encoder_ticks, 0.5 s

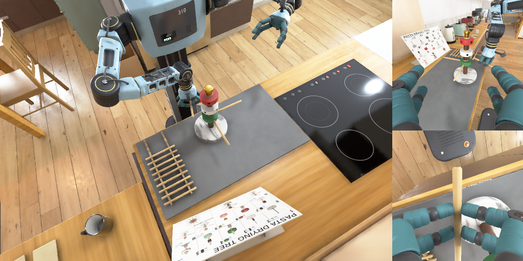R joints 86 31 -111 128 69 -74 29, 304 -55 114, 6 3 -100, 29 96 4, 5, tips 19 -11 108, 19 11 108, -19 11 108, -19 -11 108. L joints 113 130 -110 122 -31 73 -171, 321 333 347, 41 -87 -27, -91 -42 -4, 100, tips 19 58 131, 19 -58 131, -19 -58 131, -19 58 131. Torso joints 864. Base. Camera 886 -229 939, -46 14 -88, 44 89 -9
3022,2399,787,3509,2828,1211,2375,5,19,-11,108,19,11,108,-19,11,108,-19,-11,108,3328,3529,797,3437,1690,2881,98,100,19,58,131,19,-58,131,-19,-58,131,-19,58,131,864,0,0,2048

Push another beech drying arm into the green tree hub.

3022,2278,824,3452,2905,1195,2231,0,19,-7,105,19,4,105,-19,4,103,-19,-4,104,3328,3529,797,3438,1690,2880,98,100,19,58,131,19,-58,131,-19,-58,131,-19,58,131,864,0,0,2048
